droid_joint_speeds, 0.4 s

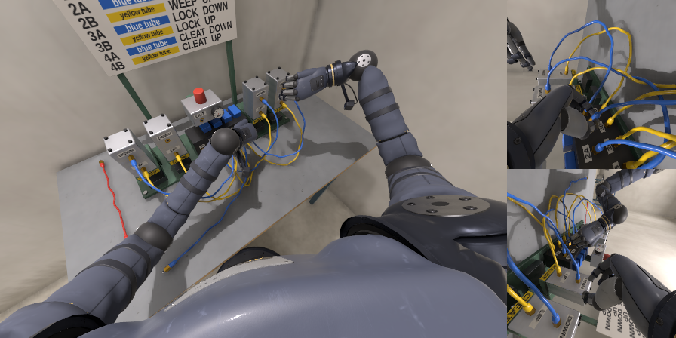R joints 31 48 -7 93 105 -76 -122, 584 -283 245, 78 37 -50, -43 90 0, 12, tips 15 28 124, 15 66 125, 7 44 75, -10 40 66, -21 39 60. L joints 34 -1 -51 97 6 -71 -28, 548 -108 105, 61 18 -77, -29 96 0, 2, tips 15 -35 124, 16 -58 125, 6 -45 62, -10 -43 56, -22 -42 51. Torso joints 753. Base. Camera 116 -21 600, 50 -16 -85, -30 -95 0

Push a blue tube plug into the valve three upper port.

[0.00, 0.00, 0.00, 0.00, 0.00, 0.00, 0.00, 0.88, 0.000, 0.000, 0.000, 0.000, 0.000, 0.000, 0.000, 0.000, 0.000, 0.000, 0.000, 0.000, 0.000, 0.000, 0.000, 0.02, -0.01, 0.02, -0.06, 0.00, 0.00, 0.01, 1.00, 0.000, 0.000, 0.000, 0.000, 0.000, 0.000, 0.000, 0.000, 0.000, 0.000, 0.000, 0.000, 0.000, 0.000, 0.000, 0.000, 0.000, 0.000, 0.000]
